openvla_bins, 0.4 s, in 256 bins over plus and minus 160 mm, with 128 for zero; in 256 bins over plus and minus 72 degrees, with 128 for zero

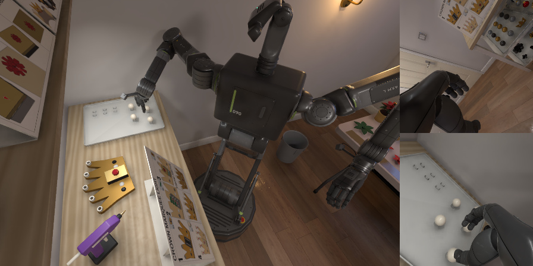R -321 -143 1113, -6 65 76, -50 -67 54, 46, tips 15 16 125, 24 77 126, 6 78 125, -10 40 66, -21 39 59. L 539 259 788, 3 92 39, 91 -19 38, 60, tips 15 -9 124, 21 -84 125, 4 -84 125, -12 -85 122, -27 -84 111. Base. Camera 896, 5 -65 -75

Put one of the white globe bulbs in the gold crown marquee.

128 128 128 128 128 128 124 128 128 128 128 128 128 128 128 128 128 128 128 128 128 128 128 128 128 128 128 128 159 128 128 128 128 128 128 128 128 128 128 128 128 128 128 128 152 154 120
